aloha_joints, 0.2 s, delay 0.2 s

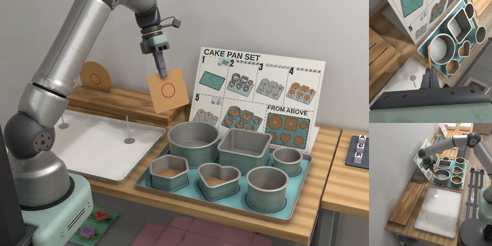R joints 20 40 27 81 -35 81 57, 584 -102 1077, -22 -32 -92, -62 -68 39, 0. Torso joints 587. Base. Camera -776 -733 1736, 81 33 -49, 36 -93 -3
[0.354, 0.690, 0.476, 1.417, -0.619, 1.410, 0.990, 0.00, 0.587, 0.000, 0.000, 0.000]

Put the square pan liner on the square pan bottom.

[0.426, 0.636, 0.461, 1.569, -0.803, 1.354, 0.784, 0.00, 0.588, 0.000, 0.000, 0.000]
